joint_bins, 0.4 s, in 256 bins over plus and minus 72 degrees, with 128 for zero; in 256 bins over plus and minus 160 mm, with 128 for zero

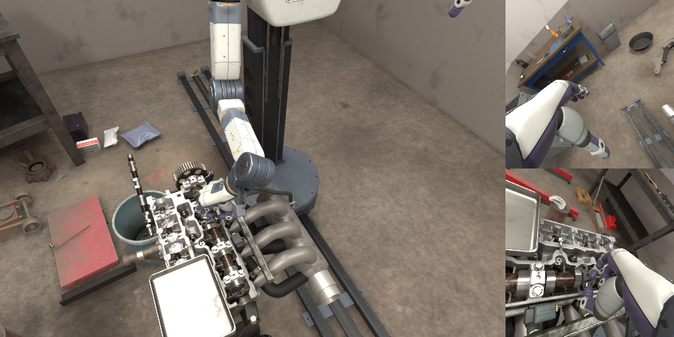R joints 13 10 9 81 -28 -108 107, 432 -441 741, 0 0 -100, -57 -82 0, 6, tips 17 32 106, 18 61 108, 6 45 63, -10 43 56, -22 42 51. L joints 88 3 -49 77 40 -110 50, 627 -13 1257, 0 0 -100, -100 0 0, 96, tips 15 12 123, 21 -106 124, 4 -106 125, -13 -107 122, -28 -104 102. Torso joints 751. Base. Camera 920 -563 1474, -61 29 -74, 44 90 -1

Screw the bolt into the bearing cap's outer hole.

101 149 115 154 152 168 79 17 128 128 128 128 129 128 128 127 135 128 127 134 128 126 133 128 128 128 127 128 129 128 255 128 128 128 128 128 128 128 128 128 128 128 128 128 128 128 128 128 128 128
